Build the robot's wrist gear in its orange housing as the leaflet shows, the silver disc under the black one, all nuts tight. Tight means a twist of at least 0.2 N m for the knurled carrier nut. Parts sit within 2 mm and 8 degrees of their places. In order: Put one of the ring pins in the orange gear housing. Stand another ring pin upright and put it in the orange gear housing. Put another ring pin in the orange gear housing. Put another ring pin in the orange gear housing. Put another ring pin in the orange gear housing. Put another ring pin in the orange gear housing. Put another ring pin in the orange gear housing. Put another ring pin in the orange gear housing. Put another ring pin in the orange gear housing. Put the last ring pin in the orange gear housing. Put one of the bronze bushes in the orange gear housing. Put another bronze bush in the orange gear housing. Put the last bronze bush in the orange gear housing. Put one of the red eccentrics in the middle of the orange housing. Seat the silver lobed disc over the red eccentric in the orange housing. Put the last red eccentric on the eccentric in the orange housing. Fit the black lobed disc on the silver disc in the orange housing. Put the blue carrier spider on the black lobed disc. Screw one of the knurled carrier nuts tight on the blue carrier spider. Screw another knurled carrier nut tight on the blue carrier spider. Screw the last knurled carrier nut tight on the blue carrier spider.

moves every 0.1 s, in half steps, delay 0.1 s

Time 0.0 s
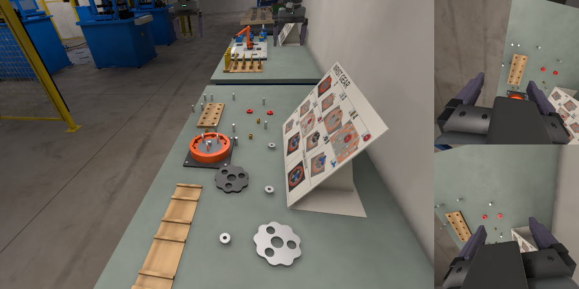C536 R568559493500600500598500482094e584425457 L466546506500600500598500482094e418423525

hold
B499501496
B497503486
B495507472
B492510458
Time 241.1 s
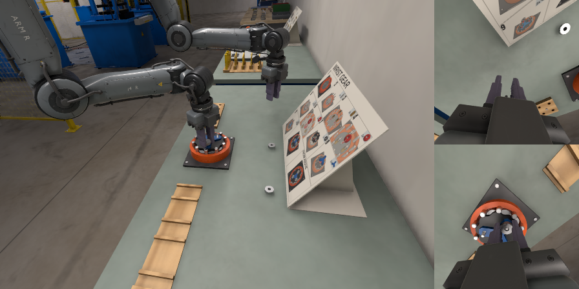C536 R482611401500600500407500464025e409543368 L548600457500600501418500443023e462539476

R500500500502614501500e499498516
R500500500502616501500e499500502
R500500500500616500500e501500503
R501500498500614500500e501498503
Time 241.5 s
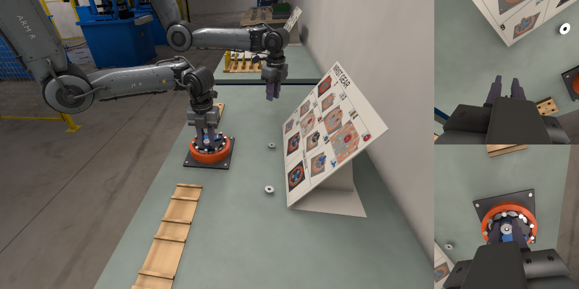C536 R482611401501600500408500540025e409543370 L548600456500600501418500443023e462539476

R501500498502616501500e499498497
R501500498502608501510e501500496
R501500498500566500507
R501500498500522500500
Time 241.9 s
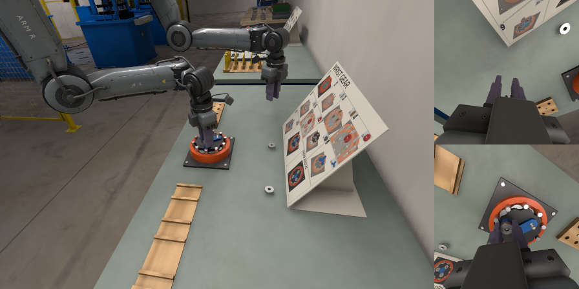C536 R482611401501600500468500595025e409543371 L548600457500600501418500443023e462539476

hold
hold
R499500502
R499500502500492500500
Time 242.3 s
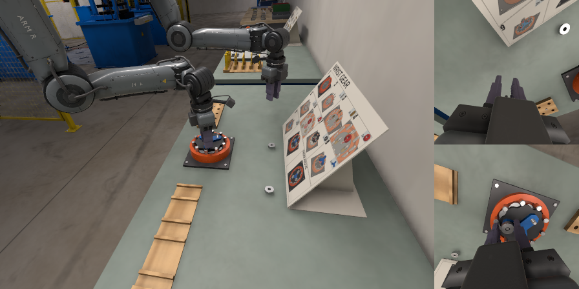C536 R482611400501600500470500595032e409543371 L548600456500600501418500443023e462539476

R500500500500450500500
R500500500500406500500
R500500500500388500500
R500500500500384500500
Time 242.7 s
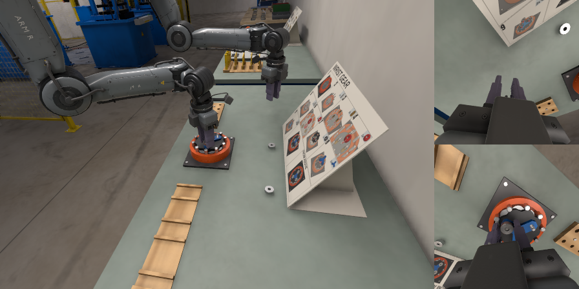C536 R482611401500600500429500570032e408544364 L548600456500600500418500443023e462539476

R500498500501384498500
R498500499500386500500
R498500499500386500500
R500500500501386498500
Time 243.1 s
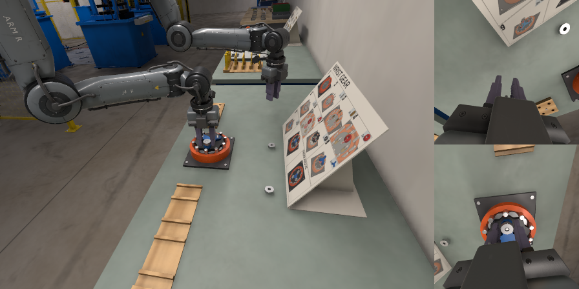C536 R482611401500600500401500488032e406544358 L548600456500600500418500443023e462539476

R500500500501386498500
R499500502500386500500
R500500500500386500500
R500500500500384500500
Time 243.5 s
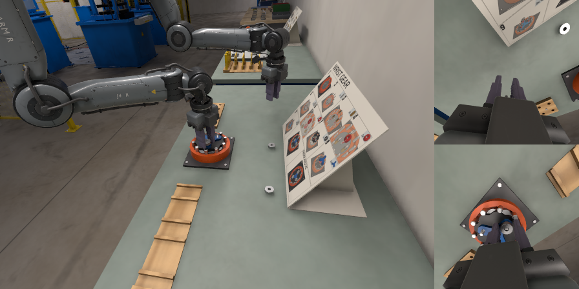C536 R482611401501600500447500415032e404544355 L548600456500600500418500443023e462539476

R500500500500384500500
R500498500500386500500
R501498498500386500500
R503500499500384500500
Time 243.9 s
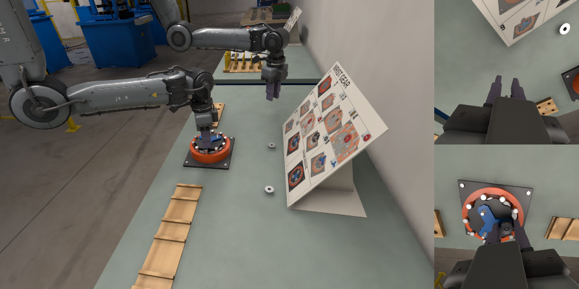C536 R482611401501600500533500406032e405544354 L548600456500600501418500443023e462539476

R502500501500386500500e523500500
R500500500500386500500
R500500500500384500500
R500502500500384500500
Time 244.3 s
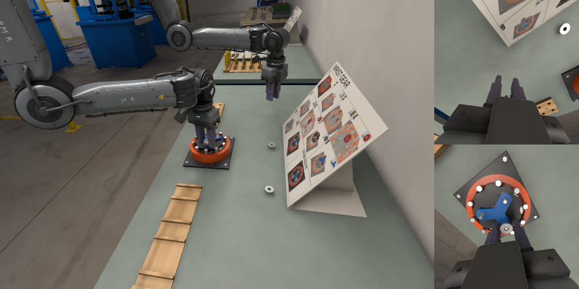C536 R482611400501600501594499467032e410544354 L548600456500600500418500443023e462539476

R500502500498386499500
R500500500498386499500
R500500500499386502500
R502500501499386502500e526498498
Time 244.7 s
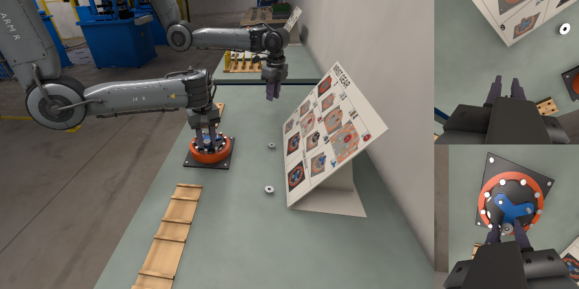C536 R482611400501600500585499553032e419543351 L548600456500600501418500443023e462539476

R501500503500386500500e508500501
R497500501500384500500e499502502
R500500500498384499500e497500503
R500500500498384499500e497500501
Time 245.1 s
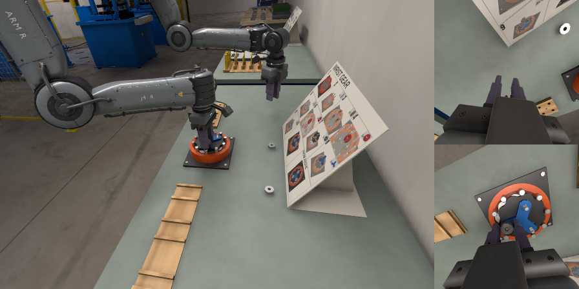C536 R482611400501600500502500600032e420543352 L548600456500600501418500443023e462539476

R499500502500384500500e503500499
R500500500500394500500e501500498
R500500500500434500500
R500500500500478500500
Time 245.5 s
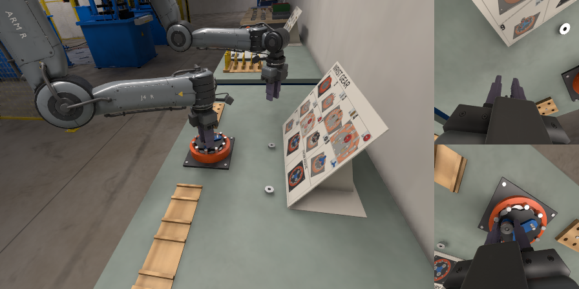C536 R482611401500600500435500576032e420543352 L548600456500600500418500443023e462539476

hold
R500500500500500500500
R500500500500500500469
R500500500
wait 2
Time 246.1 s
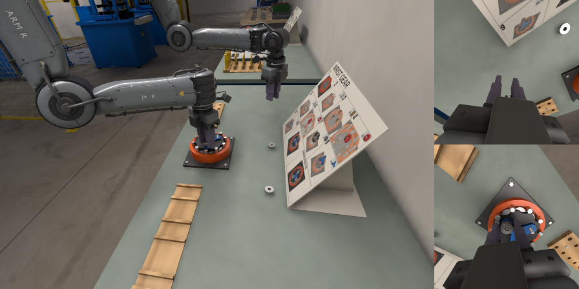C536 R482611401501600500433500575032e421543351 L548600456500600501418500443023e462539476

hold
hold
R501500498500508500500
R501500498500546500500
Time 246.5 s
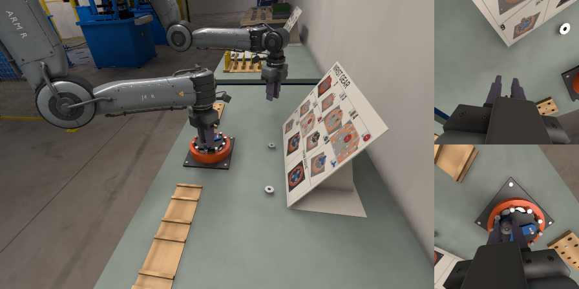C536 R482611401500600500434500575025e420543351 L548600457500600501418500443023e462539476

R501500498500588500500
R501500498500606500500
R501500498502610501500
R501500498502610501500
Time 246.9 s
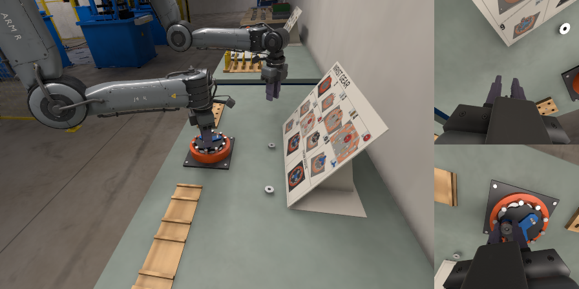C536 R482611401501600500494500600025e413544353 L548600457500600501418500443023e462539476

R501500498502610501500
R501500498502610501500
R501500498502610501500
R501500498500610500500
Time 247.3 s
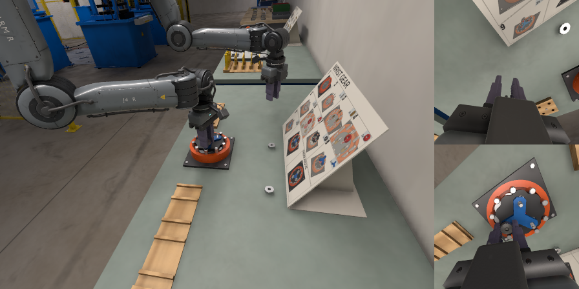C536 R482611401500600500571499570025e407544354 L548600457500600501418500443023e462539476

R501500498500608500500
R501500498502608501500
R501500498502610501500
R501500498500608500500
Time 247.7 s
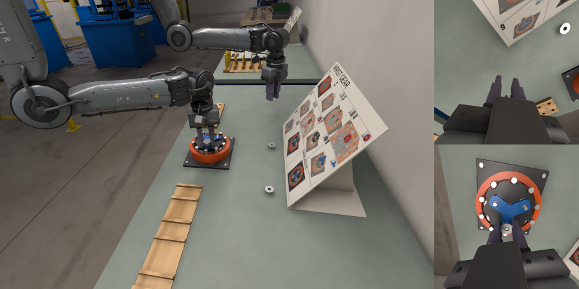C536 R482611401501600501600500493025e404544355 L548600457500600501418500443023e462539476

R501500498500608500500
R500500500500610500500
R500500500502608501500
R500500500502608501500
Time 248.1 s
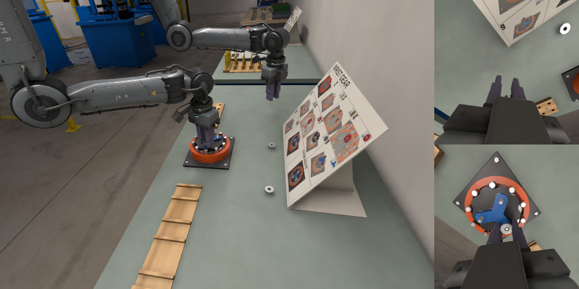C536 R482611401501600500561500421025e404544356 L548600457500600501418500443023e462539476

R500500500502608501500e507502523
R500500500502608501500
R500500500502608501500
R500500500502610501500
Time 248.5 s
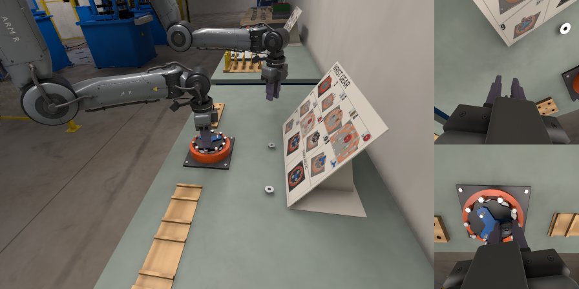C536 R482611401501600500482500402025e407544360 L548600457500600501418500443023e462539476

R500500500504610501500
R500500500502608501500
R500500500502608501500
R500500500502608501500e502494543
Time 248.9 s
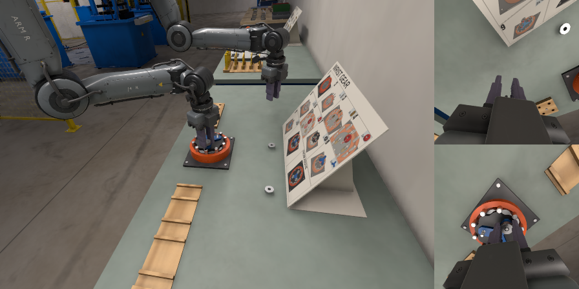C536 R482611401500600500414500448025e409544368 L548600457500600501418500443023e462539476

R500500500500610500500e499496523
R500500500500610500500e497498508
R500500500502602501500e499500504
R500500500500562500500
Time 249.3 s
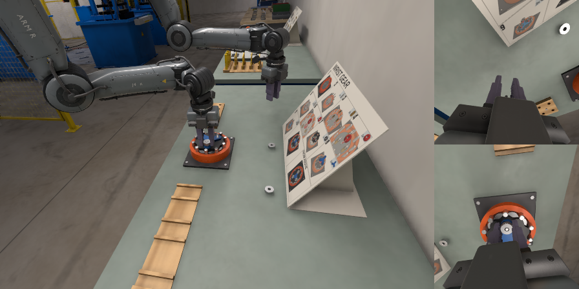C536 R482611401500600500404500529024e409543371 L548600456500600500418500443023e462539476

R500500500500522500500
hold
hold
R500500500500526500500e499500497
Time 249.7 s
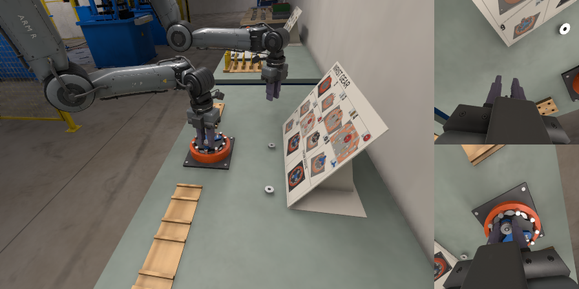C536 R482611401500600500411500545024e409543372 L548600456500600501418500443023e462539476

R500500500500546500500e499500497
R500500500500532500500
hold
hold
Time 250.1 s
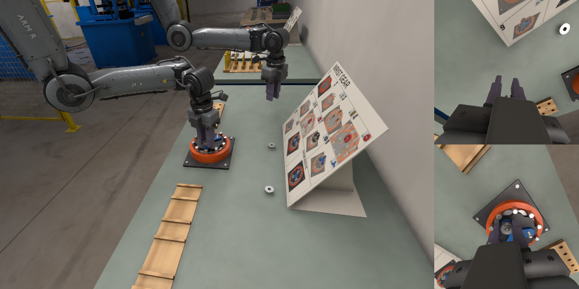C536 R482611401500600500422500563025e409543372 L548600456500600500418500443023e462539476

R500500500500524500500e498500499
R502500501500544500500e498500499
R500500500500532500500
hold
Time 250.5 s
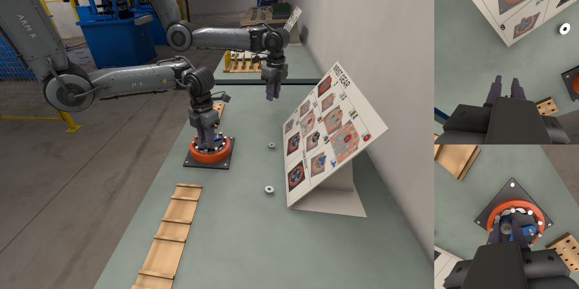C536 R482611401500600500437500578025e409543372 L548600456500600500418500443023e462539476

hold
R500500500500524500500e500502500
R500500500500542500500e500502500
R500500500500530500500
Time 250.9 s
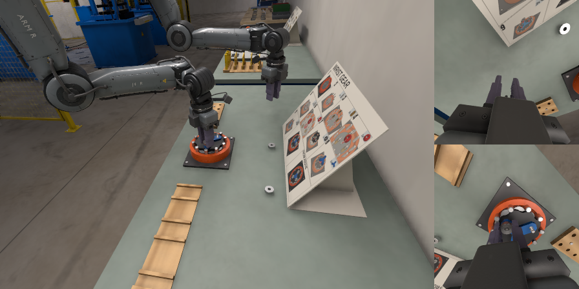C536 R482611401501600500447500585025e409543372 L548600456500600501418500443023e462539476

hold
hold
R500500500500526500500e499500497
R501500498500546500500e499500497
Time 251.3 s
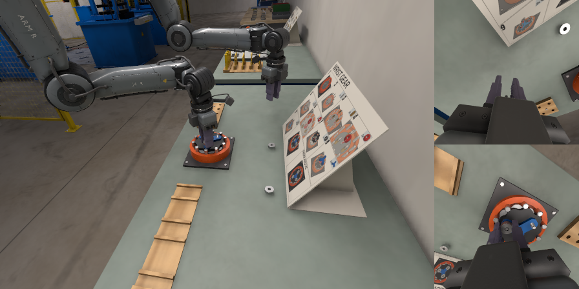C536 R482611401501600500461500592025e409543372 L548600456500600500418500443023e462539476

R500500500500532500500
R500500500500512500500
hold
hold
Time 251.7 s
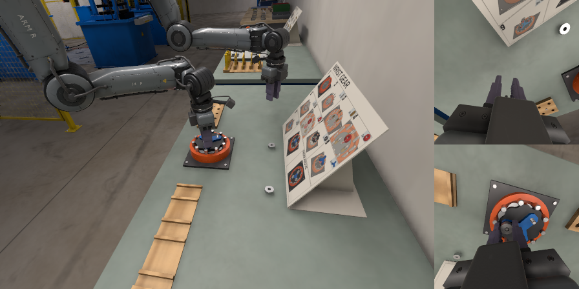C536 R482611401501600500474500597025e409543372 L548600456500600501418500443023e462539476

R500500500500524500500e500502500
R500500500500544500500
R500500500500532500500
Re500500500
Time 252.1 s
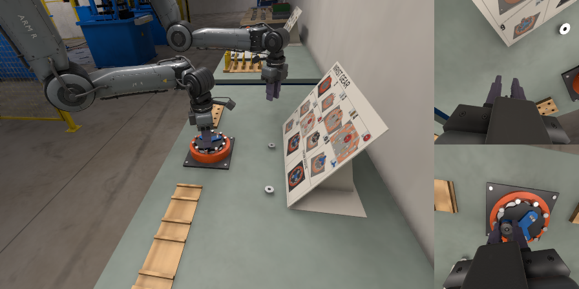C536 R482611401501600500493500600025e409543374 L548600456500600501418500443023e462539476

hold
hold
R500500500502524501500e499500502
R501500498502542501500
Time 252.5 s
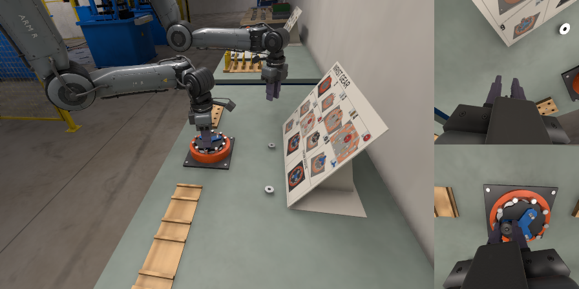C536 R482611401501600500498500600024e409543373 L548600456500600501418500443023e462539476

R501500498500530500500
hold
hold
R500500500500504500510
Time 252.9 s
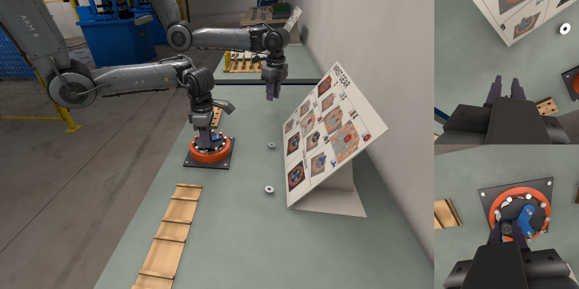C536 R482611401501600501515499599024e409543375 L548600457500600501418500443023e462539476

R500500500500502500508
R500500500500502500500
hold
R500500500500494500500
